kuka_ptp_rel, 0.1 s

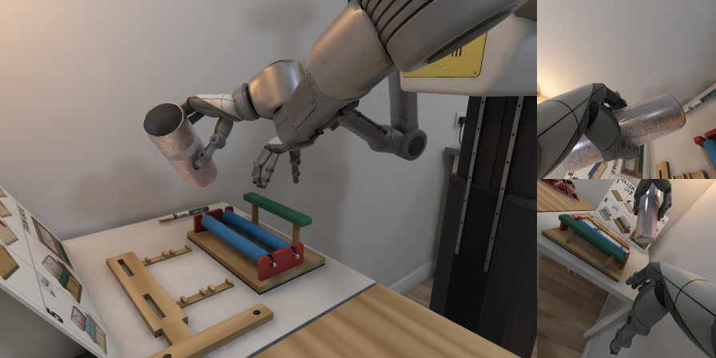R joints -24 14 -15 143 12 -74 -3, 369 -240 81, 9 3 -100, 93 34 10, 104, tips 9 -10 133, 25 112 135, 7 113 135, -11 113 131. L joints 69 36 -98 111 -14 -55 80, 614 -71 211, 58 -11 -81, -50 74 -45, 68, tips 12 -10 134, 25 -94 136, 7 -94 135, -11 -93 131. Torso joints 821. Base. Camera 635 615 351, -25 -93 -28, -97 26 1

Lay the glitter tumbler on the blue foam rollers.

R: PTP_REL {A1 0.02, A2 0.01, A3 0.01, A4 0.04, A5 0.01, A6 -0.05, A7 0.02}
L: PTP_REL {A1 -0.41, A2 0.00, A3 0.64, A4 1.23, A5 1.60, A6 -2.02, A7 0.69}
L: GRIP(53.2)
